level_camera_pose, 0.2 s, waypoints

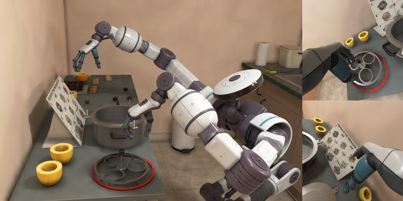R -359 445 1756, -1 100 0, -76 -1 -65, 119, tips 21 -14 152, 30 130 154, 6 130 155. L -34 571 1146, -1 100 0, 96 1 27, 46, tips 22 -25 153, 34 -91 155, 9 -91 154. Base. Camera 762, 1 34 94, 100 -4 0
R410611689499600500424499435119t500500500i500500500m500500500 L492643536499600500596501527046t500500500i500500500m500500500 B500500500

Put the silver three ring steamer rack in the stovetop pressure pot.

R408613689500600500424500435119 L490644536500600500596500527046i500501500 B536489500
